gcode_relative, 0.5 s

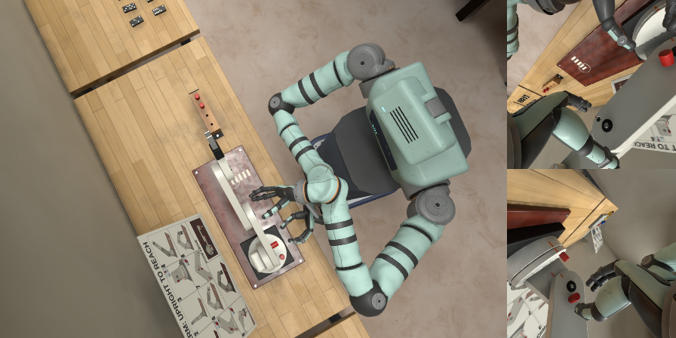R 503 163 962, 98 18 5, -18 98 0, 32, tips 13 17 104, 18 62 105, 4 62 105. L 560 62 1062, 99 15 0, -9 62 78, 81, tips 13 10 103, 18 -89 104, 4 -90 105. Base. Camera 591 94 2055, -5 -14 -99, -94 34 0

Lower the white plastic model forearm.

T1 G91 G1 X-0.2 Y-14.4 Z-1.7 A0.0 B0.0 C0.0 S32.7
T2 G91 G1 X1.5 Y-4.3 Z2.7
